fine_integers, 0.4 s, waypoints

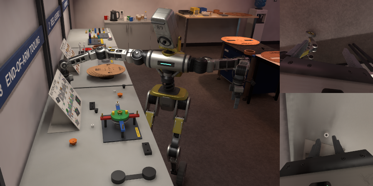R 246 -734 69, 1 0 -100, -88 48 0, 36. L 199 469 187, 0 0 -100, 99 15 0, 110. Base. Camera 1658 371 877, -85 -30 -43, -35 94 2
24564,-73437,6919,-15928,27014,-7,3603,19898,46950,18697,20523,23762,30,11000,0,0,0

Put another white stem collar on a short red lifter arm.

24643,-73459,1583,-15961,27074,20,3603,19898,46941,18714,20527,23763,33,11000,5,0,0
